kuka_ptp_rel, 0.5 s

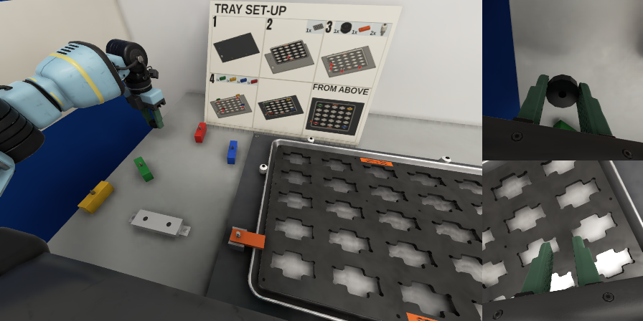R joints 25 73 25 125 -112 96 37, 437 -488 140, 48 -12 -87, -22 -98 1, 24. L joints 115 44 -82 58 -95 95 4, 630 420 66, 0 2 -100, -17 -98 -2, 34. Torso joints 404. Base. Camera 192 17 432, 66 15 -73, 22 -98 0

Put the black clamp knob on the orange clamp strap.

R: PTP_REL {A1 0.04, A2 0.03, A3 0.04, A4 -0.01, A5 0.05, A6 0.03, A7 0.00}
L: PTP_REL {A1 0.97, A2 6.57, A3 -0.23, A4 29.58, A5 3.59, A6 2.09, A7 27.60}
L: GRIP(29.1)
